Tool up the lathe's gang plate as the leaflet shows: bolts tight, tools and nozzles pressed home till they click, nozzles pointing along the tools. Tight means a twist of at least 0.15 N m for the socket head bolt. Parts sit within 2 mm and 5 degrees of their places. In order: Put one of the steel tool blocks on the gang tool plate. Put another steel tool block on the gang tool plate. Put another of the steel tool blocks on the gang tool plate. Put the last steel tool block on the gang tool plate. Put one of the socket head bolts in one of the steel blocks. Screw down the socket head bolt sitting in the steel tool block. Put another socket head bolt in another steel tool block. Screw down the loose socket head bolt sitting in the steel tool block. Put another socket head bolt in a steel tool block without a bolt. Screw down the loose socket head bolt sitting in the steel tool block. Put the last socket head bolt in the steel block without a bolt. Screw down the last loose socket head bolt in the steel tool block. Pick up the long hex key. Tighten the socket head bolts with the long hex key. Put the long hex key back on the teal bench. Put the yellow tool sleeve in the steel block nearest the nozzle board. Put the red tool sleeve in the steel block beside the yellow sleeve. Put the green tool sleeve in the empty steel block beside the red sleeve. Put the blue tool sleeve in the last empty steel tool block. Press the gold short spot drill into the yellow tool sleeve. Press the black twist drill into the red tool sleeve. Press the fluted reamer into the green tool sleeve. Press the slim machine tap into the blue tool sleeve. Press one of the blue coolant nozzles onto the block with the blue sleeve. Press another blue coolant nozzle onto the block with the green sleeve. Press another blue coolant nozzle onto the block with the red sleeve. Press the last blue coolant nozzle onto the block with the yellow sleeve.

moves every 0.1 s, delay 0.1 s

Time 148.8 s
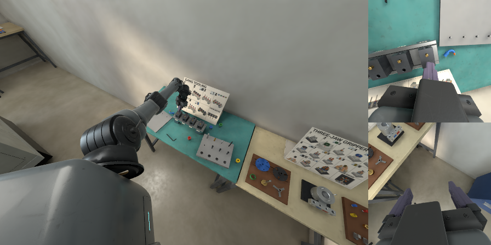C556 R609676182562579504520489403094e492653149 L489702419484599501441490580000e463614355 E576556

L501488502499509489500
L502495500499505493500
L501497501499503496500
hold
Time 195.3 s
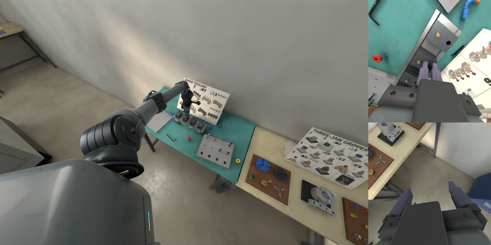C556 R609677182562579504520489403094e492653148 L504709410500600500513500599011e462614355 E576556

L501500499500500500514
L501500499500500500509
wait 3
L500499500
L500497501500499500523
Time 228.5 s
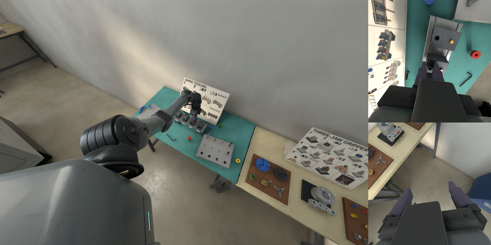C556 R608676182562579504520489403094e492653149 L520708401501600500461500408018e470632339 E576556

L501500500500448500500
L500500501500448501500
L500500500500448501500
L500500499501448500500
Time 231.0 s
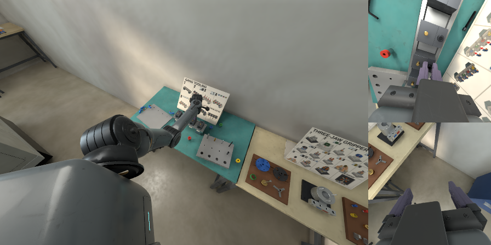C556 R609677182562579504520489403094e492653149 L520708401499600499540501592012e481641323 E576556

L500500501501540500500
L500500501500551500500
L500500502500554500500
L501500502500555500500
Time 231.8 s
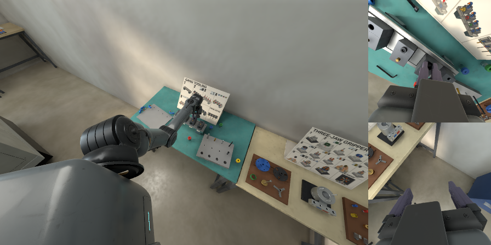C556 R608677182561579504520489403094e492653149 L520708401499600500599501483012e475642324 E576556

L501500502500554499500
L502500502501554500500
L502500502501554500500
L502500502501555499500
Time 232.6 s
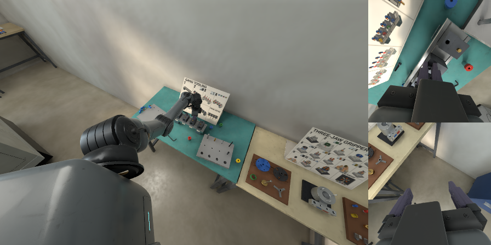C556 R608677182561579504520489403094e492653149 L520708401500600500475500403012e471634337 E576556

L502499501500555499500
L502499500500555499500
L502499500500554500500
L502499500500554500500
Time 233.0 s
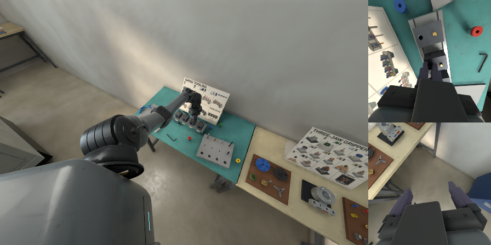C556 R608677182562579504520489403094e492653149 L520708401500600500412500453012e469627345 E576556

L502499500500554500500e500491508
L501499500500554499500
L501499500500553499500
L501499500500553500500
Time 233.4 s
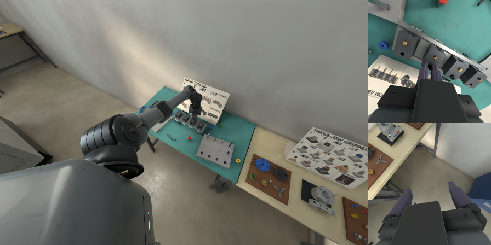C556 R608676182562579504520489403094e492653149 L520708401500600499406500534012e469622349 E576556

L501499500500553500500
L501499500500554500500
L501499500500554500500
L501499500500553500500e501495503
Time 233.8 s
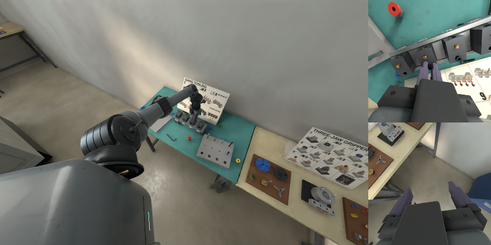C556 R608676182562579504520489403094e492653149 L520708401500600500461500592012e470617352 E576556

L501499501500552500515
L501499501500535500506
L500499501500513500500
hold
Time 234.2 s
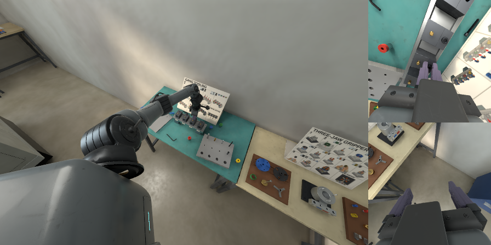C556 R609676182562579504520489403094e492653149 L520708401499600500530500595012e470615353 E576556

hold
hold
hold
L500501500500494500500
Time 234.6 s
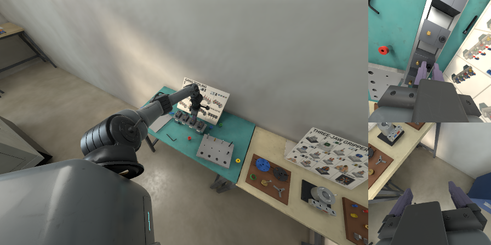C556 R609676182562579504520489403094e492653149 L520708401499600500532500595018e470615353 E576556

L500501500500486500500
L500501499500472500500
L500501499500457500500
L500500500500449500500
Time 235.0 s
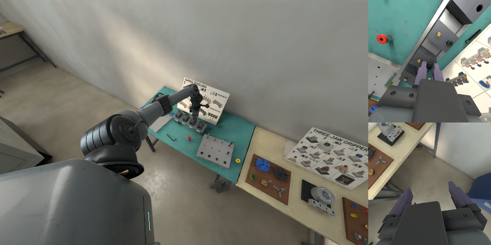C556 R609676182562579504520489403094e492653149 L520708401499600500500500600018e470616353 E576556

L500499501500447500500
L500500500500447500500
L500501500500447500500
L500500500500448500500e499510492
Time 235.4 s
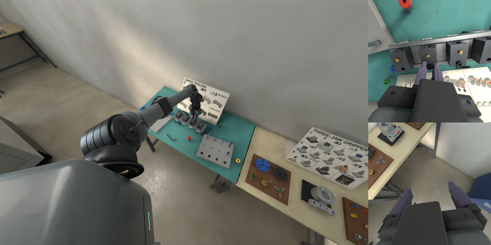C556 R609676182562579504520489403094e492653149 L520708401500600499427501568018e470618351 E576556

L501500500500448500500
L500501500500447500500
L500500500500448500500
L500499500500447500500
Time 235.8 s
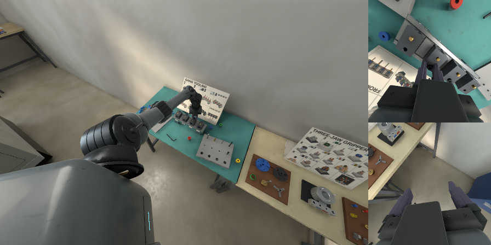C556 R609677182562579504520489403094e492653149 L520709401501600499400501494018e469623348 E576556

L500500500500447501500e500513489
L500501500500448501500
L500501500500448500500
L500500501501447500500
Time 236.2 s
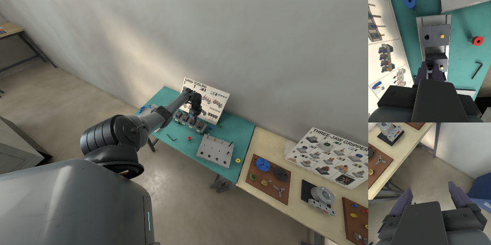C556 R609676182562579504520489403094e492653149 L520708401501600499435500424018e470628344 E576556

L500500500500447500500e503516482
L500500499500448500500
L500500500500448500500
L500500501500448500500
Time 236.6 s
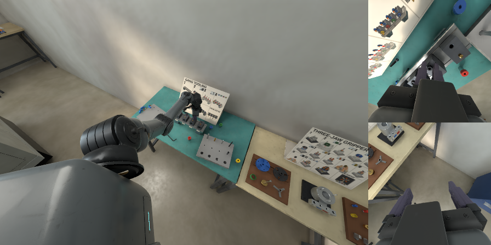C556 R609676182562579504520489403094e492653149 L520708401501600500512500401018e471634336 E576556

L500500500500448501500
L500500499500448501500
L500500500501449500500
L500501500501466500500
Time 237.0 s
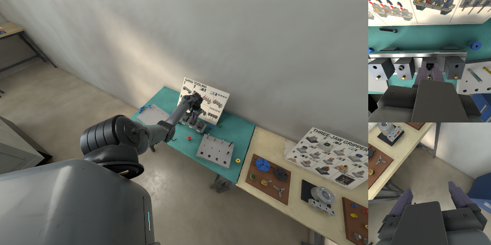C556 R609676182562579504520489403094e492653149 L520708401500600500580500440018e473639329 E576556

L500500500500488500500
hold
hold
L500500500500500500482
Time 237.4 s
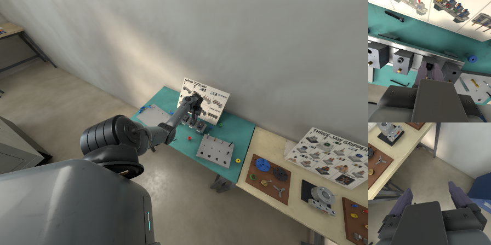C556 R609676182562579504520489403094e492653149 L520708401500600500591500458018e474640327 E576556

hold
hold
hold
L500500500500502500500
L501500500501518500500
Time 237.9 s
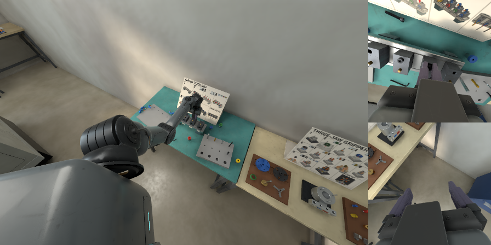C556 R609676182562579504520489403094e492653149 L520708401500600500591500458012e474640327 E576556

L501500500501538500500
L501500500500547500500
L500500500500549501500
L500500500500550500500
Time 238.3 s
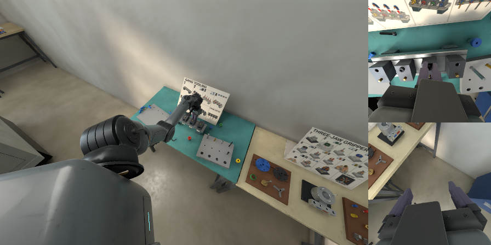C556 R608676182562579504520489403094e492653149 L520708401501600500562500421012e473639330 E576556

L500500501500550500500
L500500501500551500500
L500500501501550500500
L500500501501549500500
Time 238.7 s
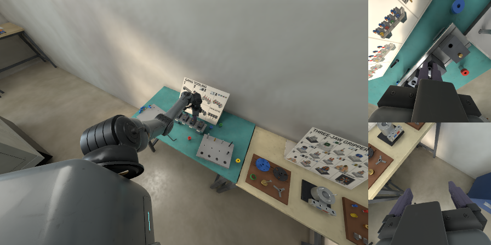C556 R609676182562579504520489403094e492653149 L520708401501600500489500401012e471633337 E576556

L500500501501550500500
L500500501501550500500
L500500502501550500500
L501500502501550500500
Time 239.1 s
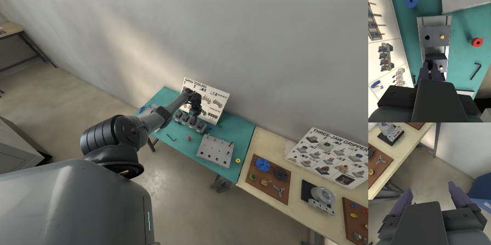C556 R608676182562579504520489403094e492653149 L520708401501600499423500436012e469627344 E576556

L501500502501550500500
L501500502501550500500e501492507
L501500502501550500500
L501500502501550500500
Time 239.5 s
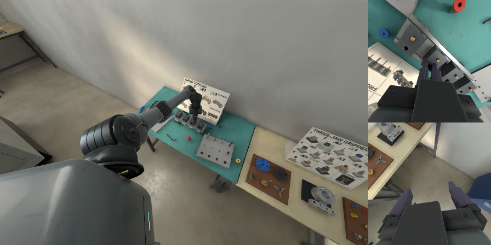C556 R608677182562579504520489403094e492653149 L520708401500600499400500507012e469622349 E576556

L502500502500549500500
L502500502500549500500
L502500502501550499500
L502500502501550499500e499496503
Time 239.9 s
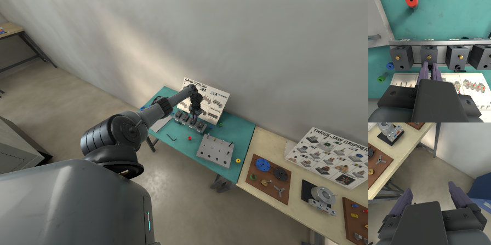C556 R608676182562579504520489403094e492653149 L520708401499600499433500574012e470618352 E576556

L502500501500550499500
L502500501500550499500
L503500501500549499500
L502500501501533500500
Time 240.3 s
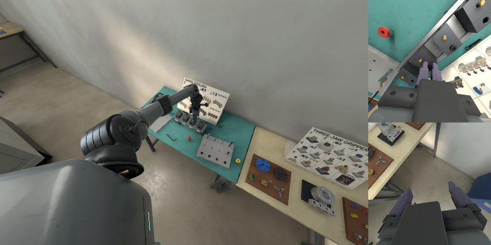C556 R609676182562579504520489403094e492653149 L520708401499600499503501600012e470615353 E576556

L501500501501513500500
hold
hold
L501500501500500500514
